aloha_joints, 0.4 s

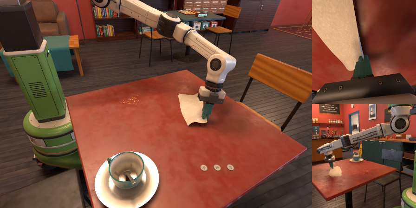R joints 40 74 92 30 -97 -69 47, 617 -609 765, -18 -17 -97, 91 -41 -10, 2. Torso joints 360. Camera 197 -1071 1249, 31 75 -59, 93 -36 3
[0.704, 1.290, 1.607, 0.518, -1.701, -1.213, 0.816, 0.02, 0.360]

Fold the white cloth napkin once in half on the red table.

[0.625, 1.261, 1.589, 0.586, -1.741, -1.114, 0.801, 0.00, 0.360]
